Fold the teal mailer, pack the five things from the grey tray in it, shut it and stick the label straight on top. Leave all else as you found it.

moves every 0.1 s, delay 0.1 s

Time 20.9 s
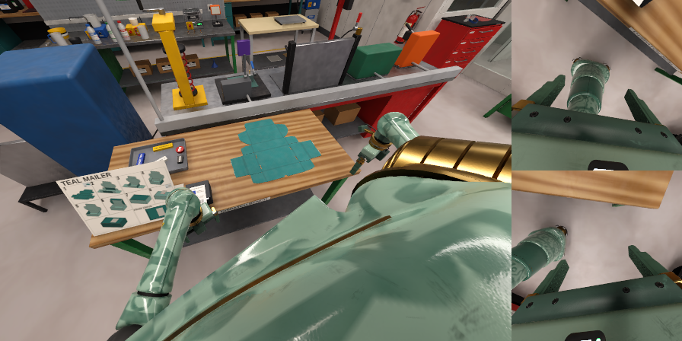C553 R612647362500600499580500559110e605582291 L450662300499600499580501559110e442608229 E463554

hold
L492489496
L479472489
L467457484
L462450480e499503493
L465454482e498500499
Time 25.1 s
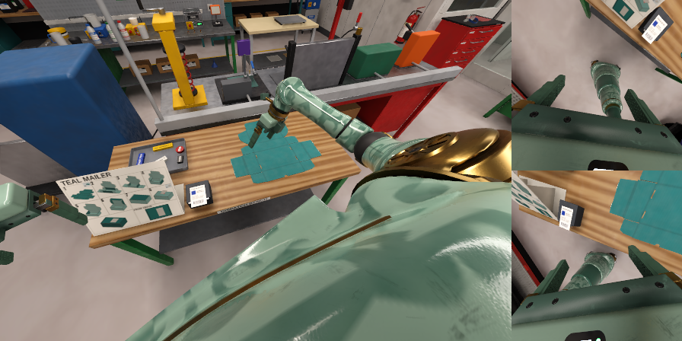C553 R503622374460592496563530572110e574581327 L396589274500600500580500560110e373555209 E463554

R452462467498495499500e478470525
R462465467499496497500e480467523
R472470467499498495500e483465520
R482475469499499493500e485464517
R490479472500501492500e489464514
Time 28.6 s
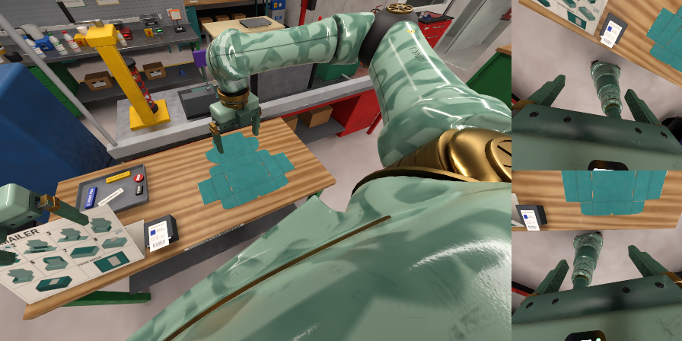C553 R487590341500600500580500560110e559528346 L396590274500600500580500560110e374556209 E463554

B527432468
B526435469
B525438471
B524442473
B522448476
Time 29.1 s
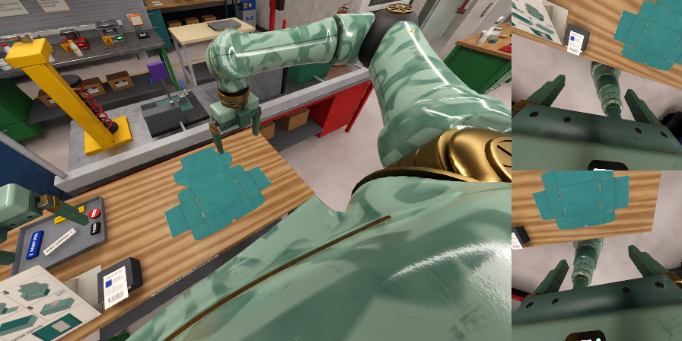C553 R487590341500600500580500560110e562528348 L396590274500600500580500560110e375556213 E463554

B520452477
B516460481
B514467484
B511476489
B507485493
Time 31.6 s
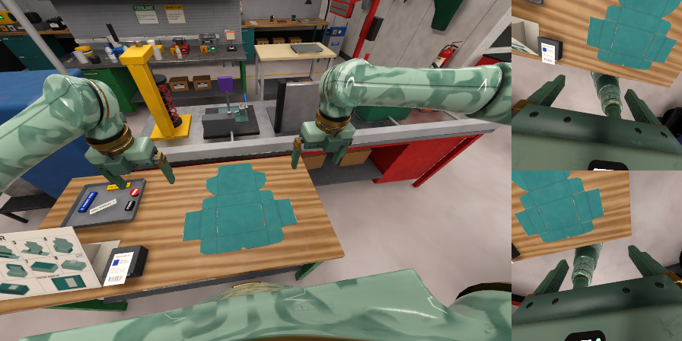C549 R545592330500600500600500510110e609530297 L433591319500600500600500509110e379557276 E494549

hold
hold
hold
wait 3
R500502499 L500502499
R500505500e500505500 L500505499e497496500
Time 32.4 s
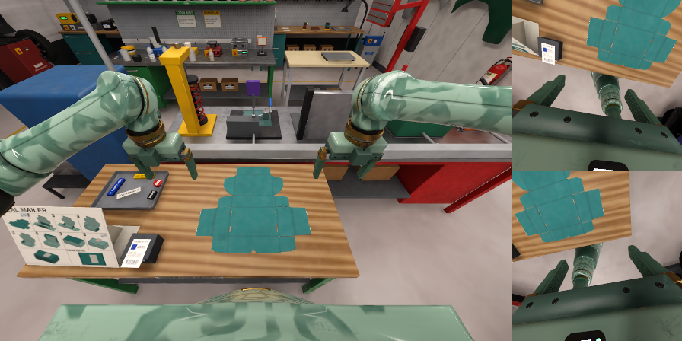C548 R555592325500600500600500500110e615530285 L442592325500600500600500500110e385558287 E500548

R500509500e500509500 L500509500e495495500
R500512499e500512500 L500512500e496499500
R500515499e500515500 L500515500e497505500
R500520500e500519500 L500519499e497509500
R500522500e500522500 L500522499e497513500
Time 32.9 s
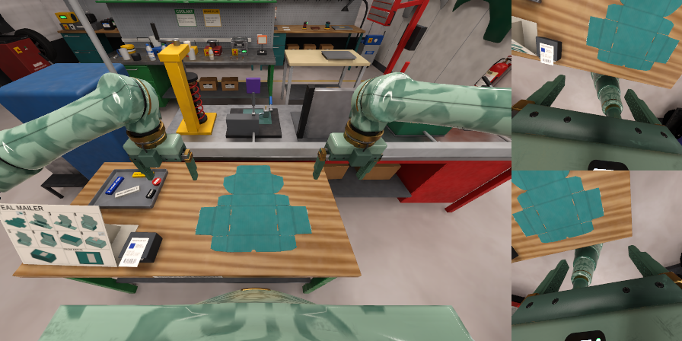C548 R555592325500600500600500500110e615531285 L442592325500600500600500500110e383554287 E500548

R500525500e500524501 L500525500e498516500
R500525499e500523501 L500525500e498517500
R500525499e500523501 L500525500e498517500
R500523500e500523501 L500523499e499518500
R500520500e500520501 L500519499e499516500
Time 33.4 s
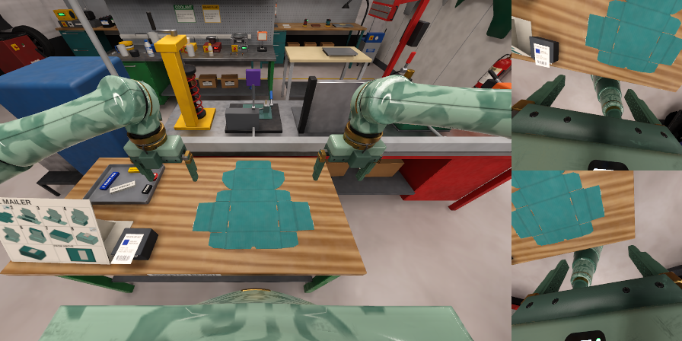C548 R555593325500600500600500500110e615531285 L442593325500600500600500499110e382550287 E500548

R500518500e500518500 L500518499e499515500
R500517499e500518500 L500518500e499515501
R500521499e501522500 L500521500e499518501
R500524499e500524501 L500523500e499519501
R500524500e500524501 L500524499e499520501
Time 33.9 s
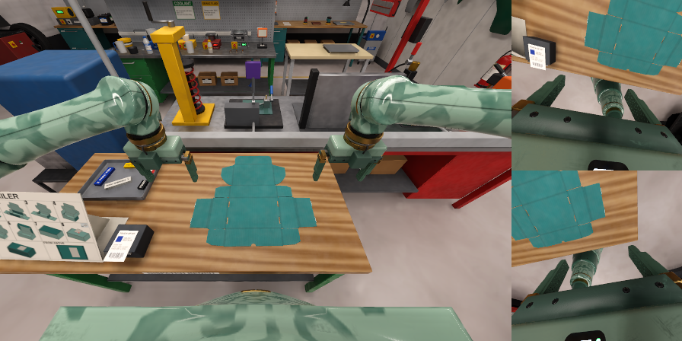C548 R555593324500600500600500500110e616530285 L442593324500600500600500499110e381547286 E500548

R500523500e500523501 L500523500e499520501
R500522500e501523501 L500522499e499520501
R500521500e501522501 L500521499e499519501
R500520500e501521501 L500520500e499518501
R500520499e501520501 L500520500e499518502
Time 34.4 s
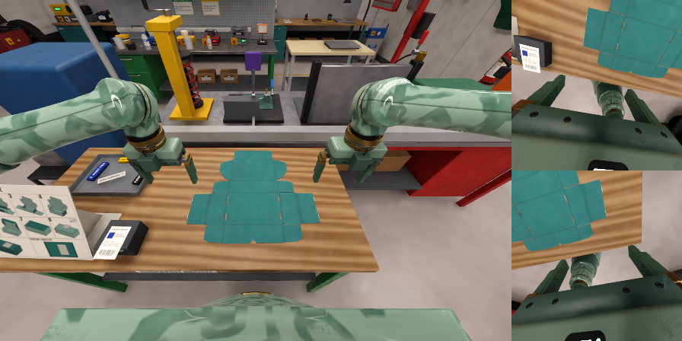C548 R555594323500600500600500500110e616531284 L442593323500600500600500500110e381546286 E500548

R500522499e501522502 L500522500e499520502
R500523500e501523502 L500524499e499521502
R500524500e501524502 L500524500e499521502
R500523499e501524502 L499523500e499520502
R500522499e501523502 L499522500e499520502
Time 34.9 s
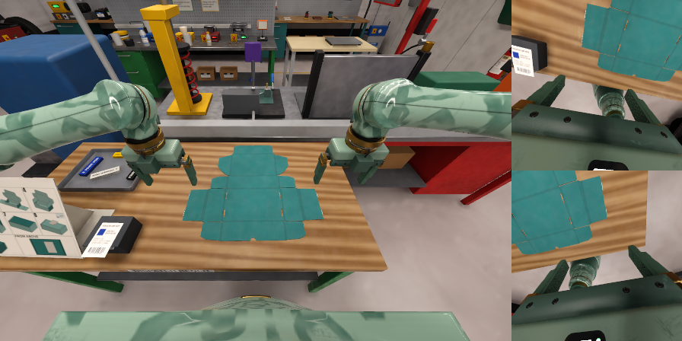C548 R555593321500600500600500500110e616531284 L442593322500600500600500499110e380545285 E500548

R500522500e501523503 L500522499e499520502
R500522500e501522503 L500521499e499520503
R500521500e501522503 L500521499499500500500e499520503
R500523499e501523503 L500523500e499521503
R500522499e501522503 L500522500e499519503
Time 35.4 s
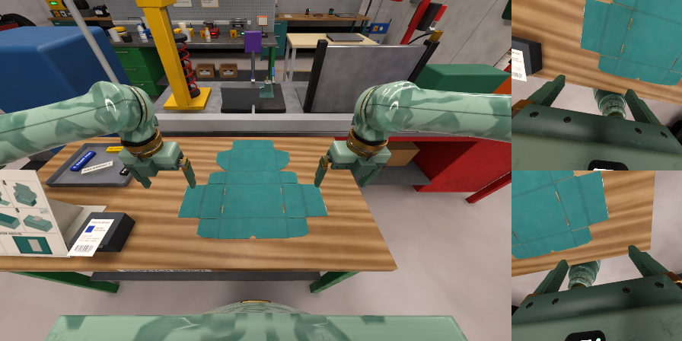C548 R555593319500600500600500500110e617530282 L442593319500600500600500499110e379543283 E500548

R500521500e501522503 L500521500e498519503
R500522500e501523503 L500522499e498520503
R500523500e502524503 L500523499e498522503
R500522499e502523503 L500523500e498521503
R500522499e502523503 L500522500e498520503
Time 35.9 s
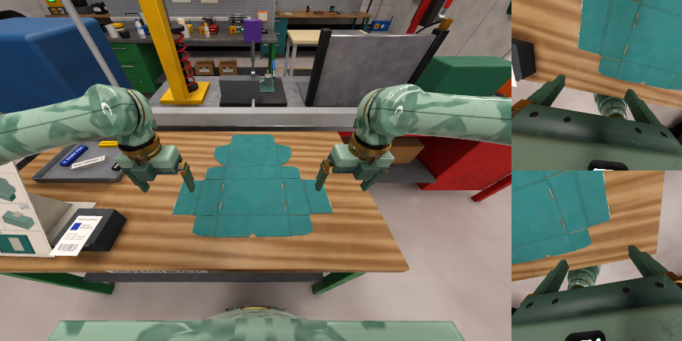C548 R555593316500600500600500500110e618530281 L442593316500600499600500499110e379541282 E500548

R500520499e501521503 L500519499e498518503
R500519500e501520504 L500519499e498518503
R500518499e502520504 L500518499e498517503
R500515500e502518503 L500515500e498515503
R500512499e502515503 L500512499e498512503
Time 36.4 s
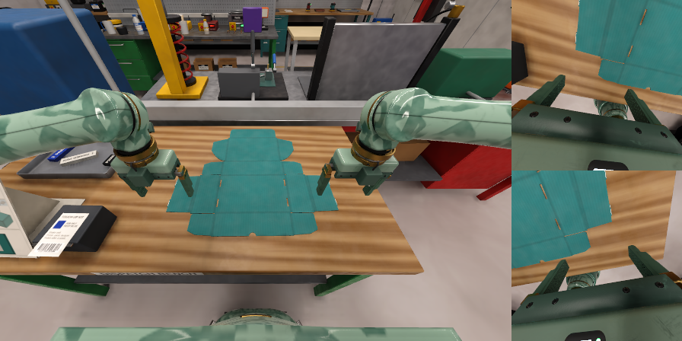C548 R555593312500600500600500500110e619530279 L442593312500600499600500500110e378540280 E500548

R500509499e501510502 L500509499
Re501507501
L500500500501500500500
hold
hold
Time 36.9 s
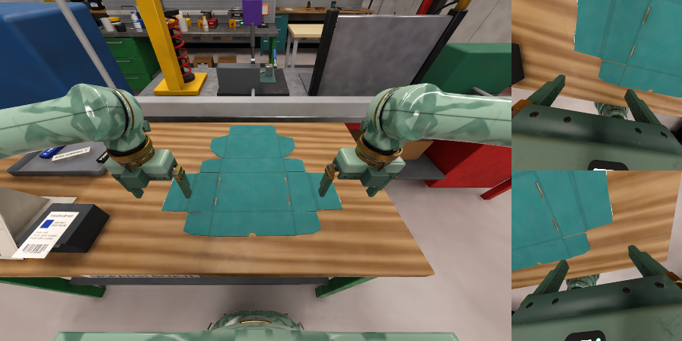C548 R555591310500600500600500500110e619529277 L442591310500600500600500499110e377538279 E500548

hold
hold
hold
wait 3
R499515498500500500460 L498515498500500500460
R498530497500500500460 L497530496500499500460
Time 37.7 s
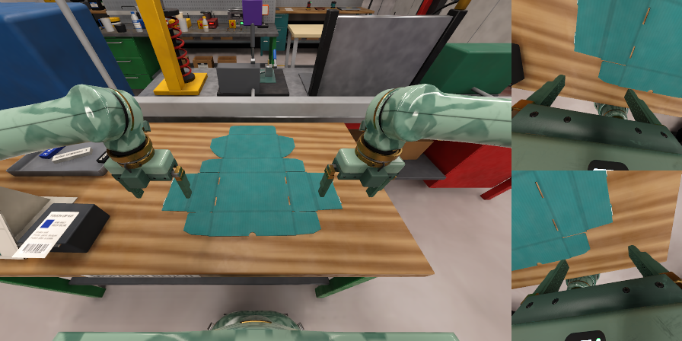C548 R555591310500600500600500500110e619529277 L442591310500600500600500499110e377538279 E500548

R497540497500500500460 L496541495500499500460
R496542497500500500460 L496543496500500500460
R497545497500499500460 L497545496500500500460
R498543498501499500461 L498543497500499500465
R499537499 L499536498
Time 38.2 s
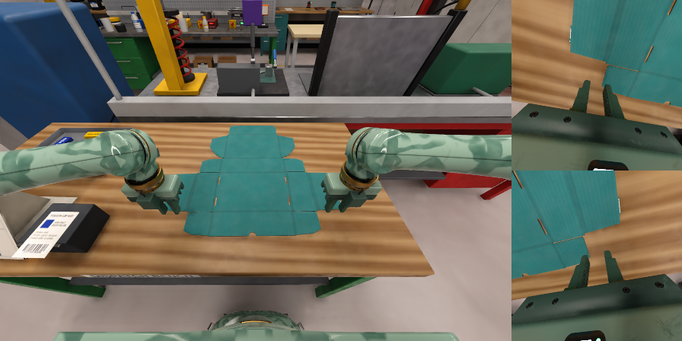C548 R553611308500600499600500500028e618540280 L440611308500600499600500500025e376549276 E500548

R499528499 L499528499
R499520499 L500521499
R499514499 L500515500
R500508500 L500508500
hold
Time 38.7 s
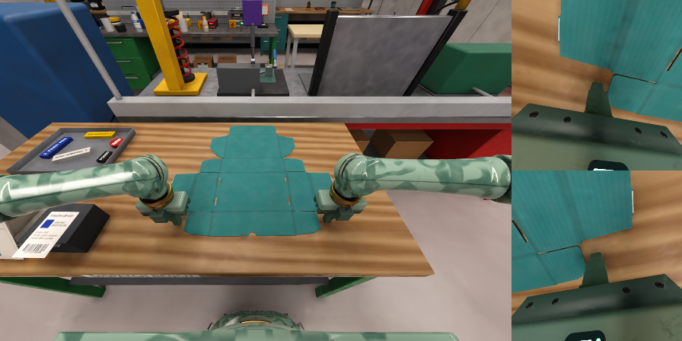C548 R552624308500600500600500501000e616548281 L440624308500600499600500501000e377556276 E500548

hold
R498502500 L503503500
R495502500 L506502500
R490502500 L510502500
R488502500 L513502500
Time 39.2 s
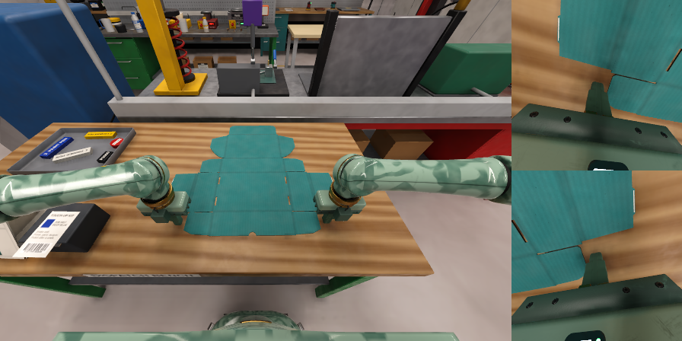C548 R552625308500600500600500501000e616548282 L440625308499600500600501501000e377556277 E500548

R491502500 L510502500
R501500500500500500500 L499500501500500500514
L499500500500500500505
L500500500
hold
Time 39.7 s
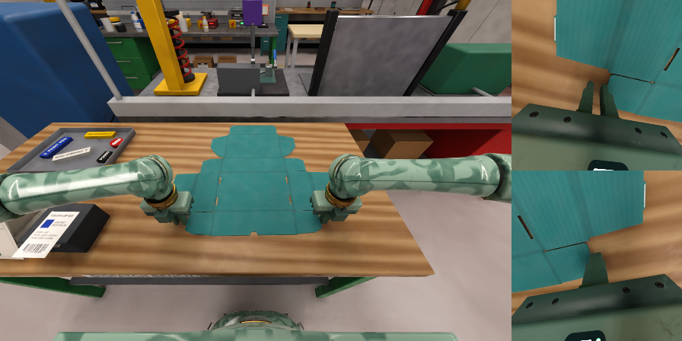C548 R550625308501600500600499501000e614548283 L442625308499600500600501501013e379556278 E500548

hold
R499501500 L501501500
R498501500 L503501500
hold
hold
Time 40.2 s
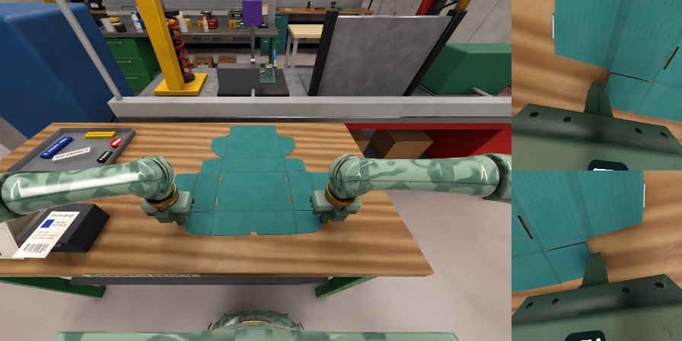C548 R550625308501600500600499501000e614548283 L443625308499600500600501501000e379556278 E500548

hold
R498497502 L502497501
R498492503500500501500 L502492502500500499500
R498487503 L502487501
R497484501 L503484500
R494481500 L506481499
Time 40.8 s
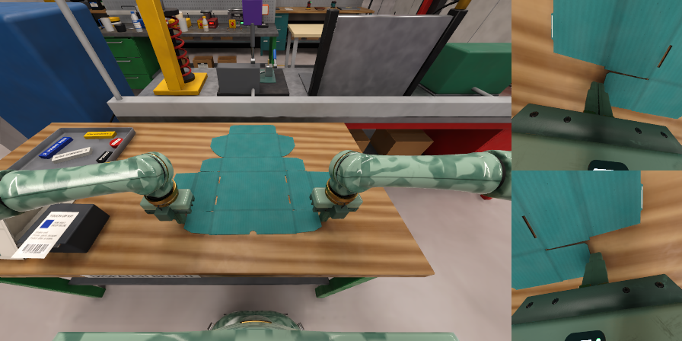C548 R549623309500600500600500501000e614546283 L443623308500600500600500501000e379555278 E500548

R491479499 L509480500
R488479499 L512479500
R485480499 L515480500
R482483499 L518482500
R479484499 L521485500
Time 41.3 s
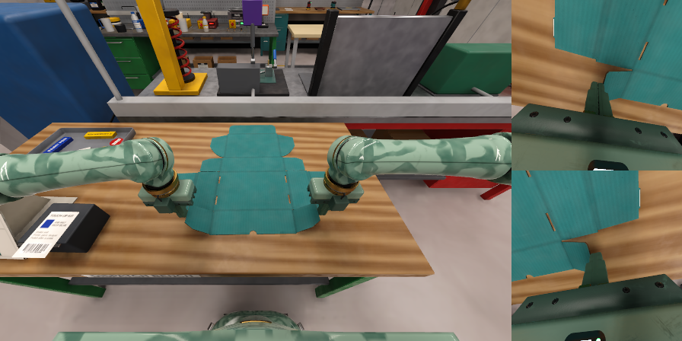C548 R546613309500600500600500501000e612541286 L447613309500600500600500501000e381550282 E500548

R474487499 L525487500
R470491499500500501500 L529491500
R468496499500500503500 L532496500500501498500
R468502499500500504500 L532502500500501496500
R469508500500500506500 L531508500500500494500
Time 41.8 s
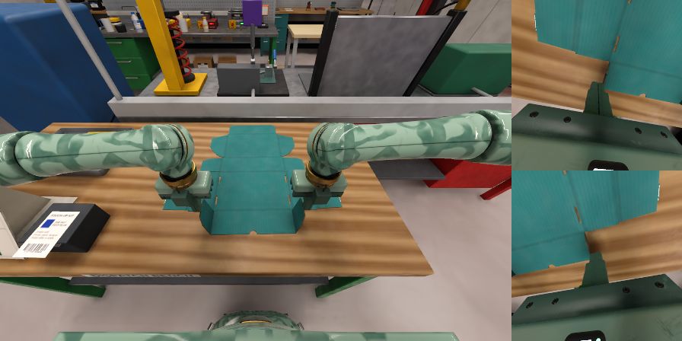C548 R532605309499600500600501501000e602536294 L461605309501600500600499501000e391546292 E500548

R471514500500500507500 L529515500500500493500
R475519500500500507500 L526520500500500492500
R478524500500500507500 L522525500500500493500
R485528500500500506500 L515528500500500494500
R490529500500499505500 L510528500499500496500
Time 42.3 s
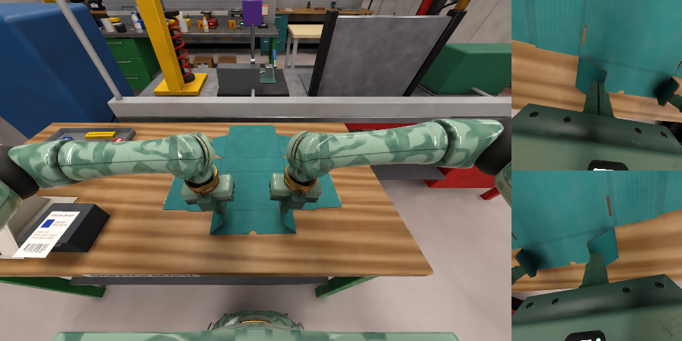C548 R517611309487599500599513500000e595543298 L476611309513599501599487501000e398554295 E500548

R494523500 L506522500500500497500
R497518499500500501500 L503518499
R499510499 L501511499e500511496
R500504499
hold
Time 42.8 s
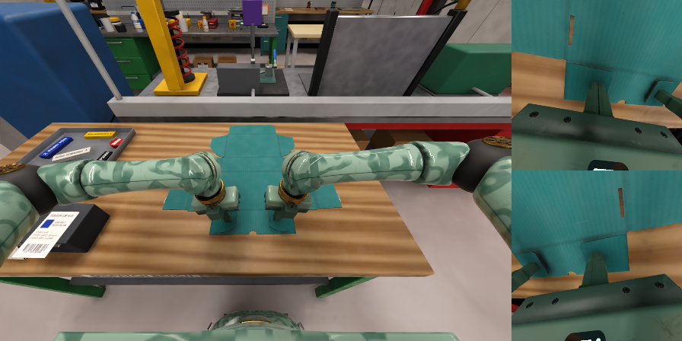C548 R514622309483598500598517501000e594552297 L479622309517598500598483501000e399562293 E500548

hold
R510483501500500499500 L489484501500500501500
R522467502500500498500 L476468502500500502500
R537465504500500497500 L460465502500500503500
R549473505500500497500 L449473503500500503500
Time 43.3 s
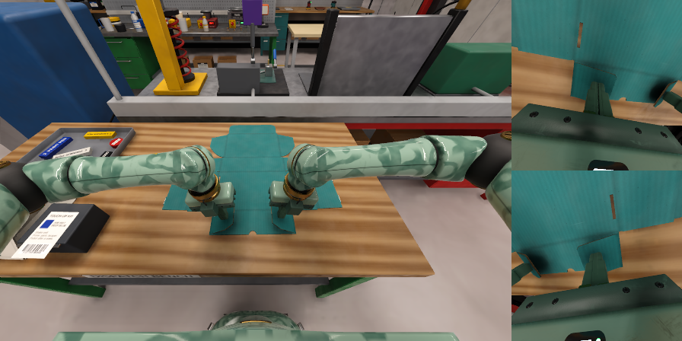C548 R517618309483599500599517501000e597547296 L476618309517599500599483501000e395558292 E500548

R556485512500500496500 L443484510500500504500
R556494521500500496500 L444494519499500504500
R545501536500500496500 L454501535499500504500
R530504550500500496500 L467505548500500503500
R517507559500500496500 L480506558500500504500
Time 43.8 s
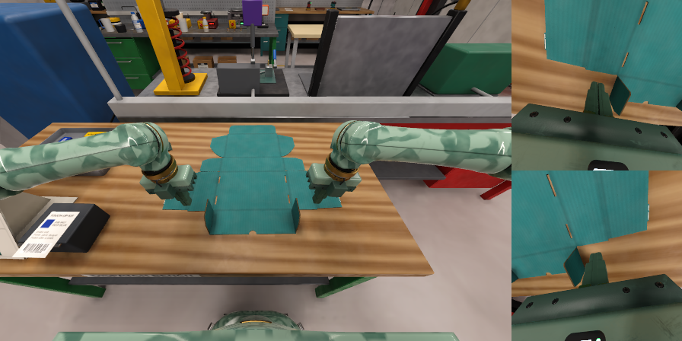C548 R544609318489599500599511501000e613541285 L448609318511599500599489501000e380550282 E500548

R509507562500500496500 L488507562500500504500
R506507561500500497500 L493506562501500504500
R506507561501500497500 L493507561501500503500
R505511560501500496500 L493510560501500503500
R504516556502500496500 L494516557501500504500
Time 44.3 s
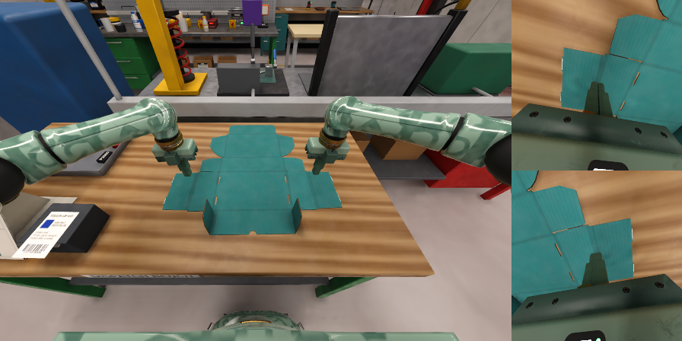C548 R550612346494600499600506501000e599544295 L441612345505600499600495501000e393552293 E500548

R503523539502500497500 L496523540
R502527519 L499527520502500503500
R499521506 L501521506
R496512502501500499500 L503513501
R492505501501500499500 L507505501
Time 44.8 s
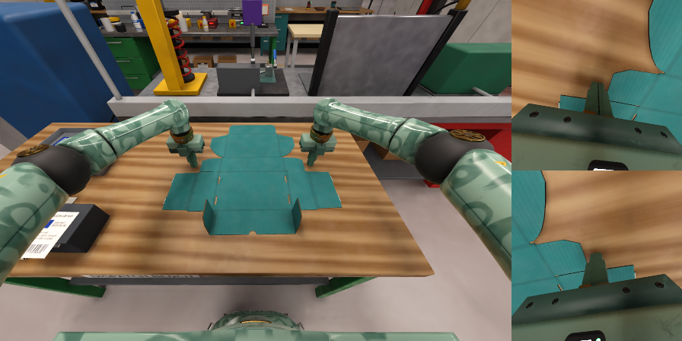C548 R552624366499600499600501501000e582552302 L439624365500600499600500501000e411558301 E500548

R489502500 L511502500
R491501500 L511502500
hold
R498501500
hold
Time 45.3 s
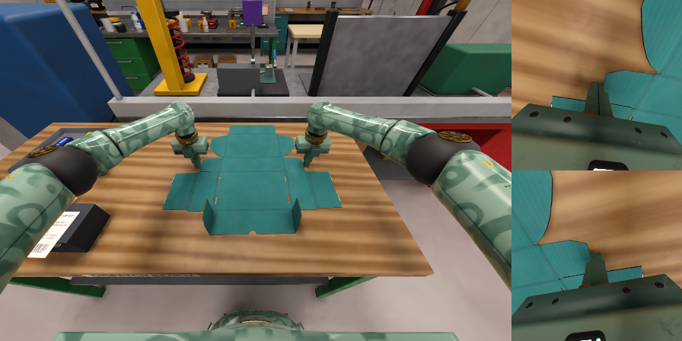C548 R549625366500600500600500501000e579553303 L442625366499600500600501501000e413558301 E500548

L502501500
R499497500 L502497500
R499492500 L502492500
R498486500 L503486500
R496483499 L504483499
R493480499 L507480499
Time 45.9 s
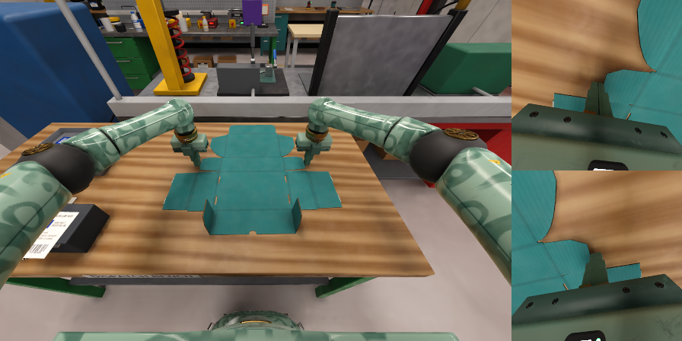C548 R548622366500600500600500501000e580552303 L442622366499600500600501501000e412557301 E500548

R490479499 L510479499
R487478499 L514478500
R484480499 L516480500
R481482499 L520481500
R478485499 L523484500
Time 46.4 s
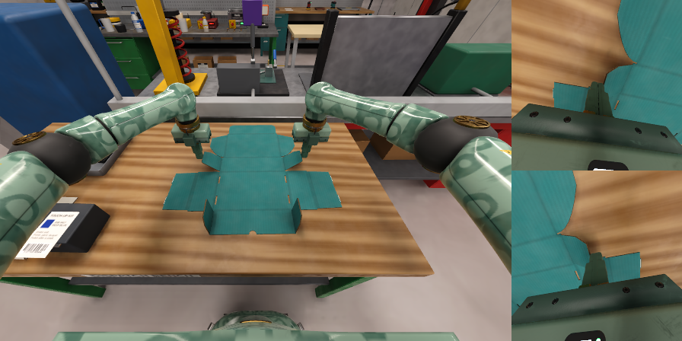C548 R543611366500600500600500500000e579547304 L447611366499600500600501501000e413552303 E500548

R473487499 L527487500
R470491499 L530491500
R467496499500499502500 L532496500500500497500
R468502500500499504500 L532502500500500496500
R469506500500500506500 L531507500500500494500
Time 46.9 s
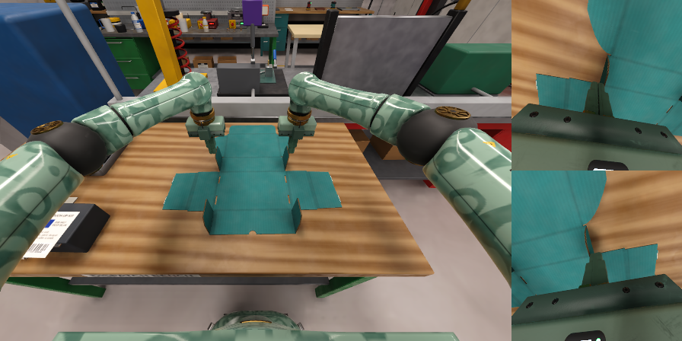C548 R529606366499600500600501501000e571544306 L461606366502600500600498502000e421549305 E500548

R470510499500500507500 L531510499501501493500
R474516499500500508500 L527515499501501492500
R477520499500500508500 L523519500500500493500
R483522499500500507500 L517522500500500494500
R489523500501500505500 L512523500500500495500
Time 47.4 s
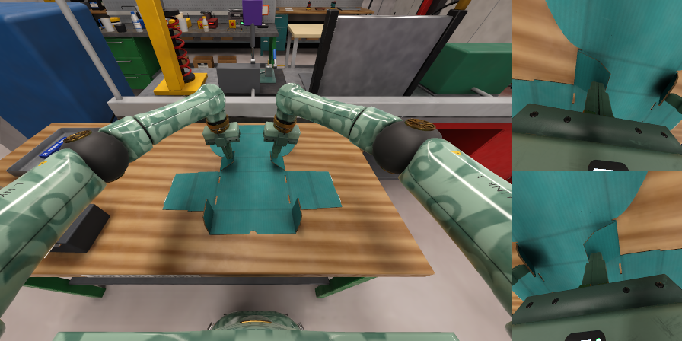C548 R516613366487599499599513501000e563549306 L474613366512599500599488501000e428554306 E500548

R494521500 L505521500
R497518499500500501500 L502518500
R500511499 L501511500501500499500
hold
hold
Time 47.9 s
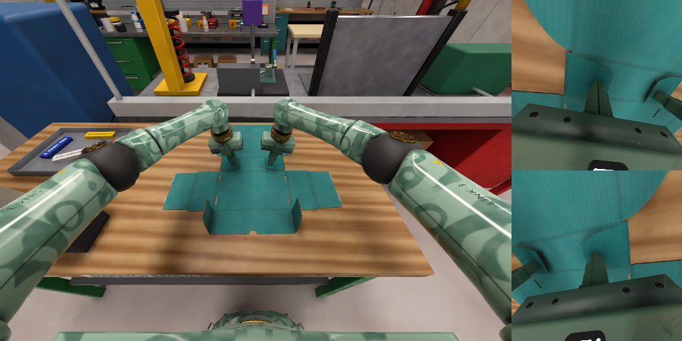C548 R513622366482598500598518501000e560555305 L478622366518598500598482501000e431559305 E500548

hold
R511484501500500499500e512487502 L489484499500500502500
R523468501500500497500 L477468499500500503500
R539463499500500496500 L461463498500500503500
R550472495500500496500 L450471495499500503500
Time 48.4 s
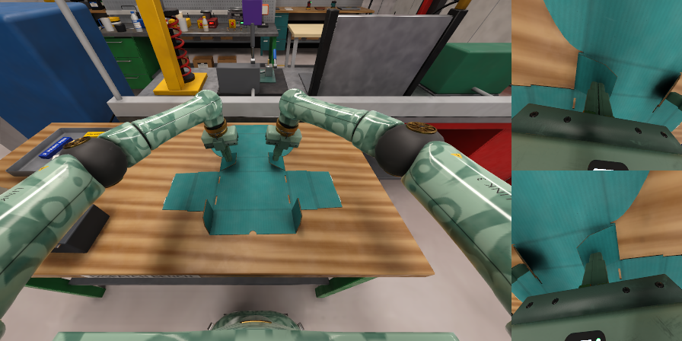C548 R519614366485599500599515501000e565551306 L472614366515599501599485501000e426557305 E500548

R558484491500500496500 L442484489499500504500
R560493484500500496500 L441494482499500504500
R558501475499500496500 L443502473499500504500e448497477
R554505468499500496500 L446505466500500504500
R552508462499500496500 L449508460500500504500
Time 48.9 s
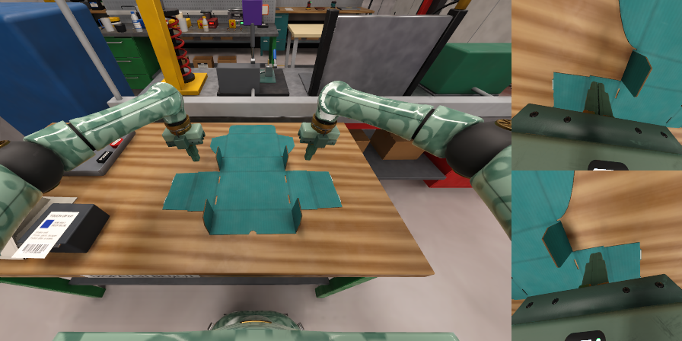C548 R548610358492600500600508501000e591546300 L443610358509600501600491501000e403553298 E500548

R549510459500500496500e548497469 L452511458499500504500
R547515459499500496500 L454515458499500504500
R543520463499500496500 L458519461499500504500
R530526474499500497500 L471525473499500504500
R515528486499500498500 L486528486
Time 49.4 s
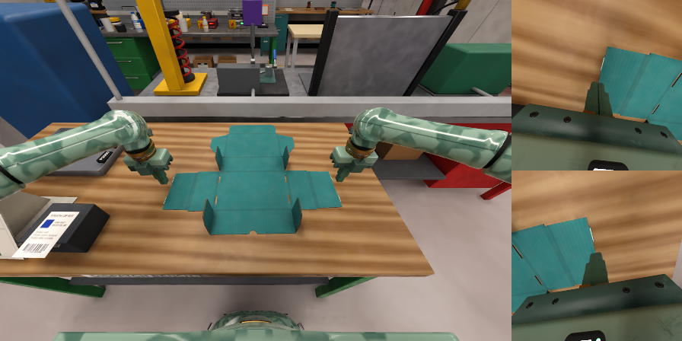C548 R570616341498600501600502501000e614546284 L422616340503600501600497501000e380554280 E500548

R505523495 L496523495
R499513499500500499500 L501513499
R493505499 L507505499
R488502499 L511503499
L510503499
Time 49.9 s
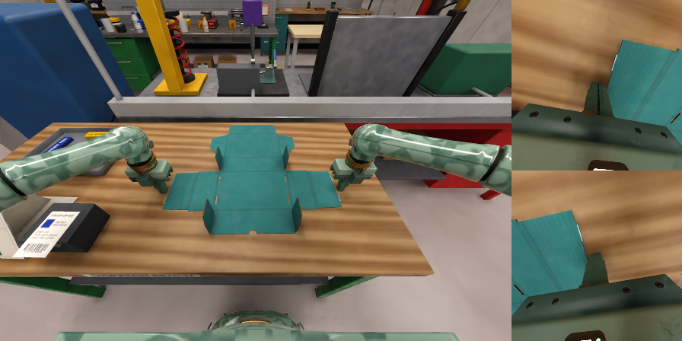C548 R572625338500600501600500501000e615550282 L419625337500600501600500501001e379557278 E500548

R495502500 L507503500
hold
hold
R498498500 L503498500
R498492500 L503493500
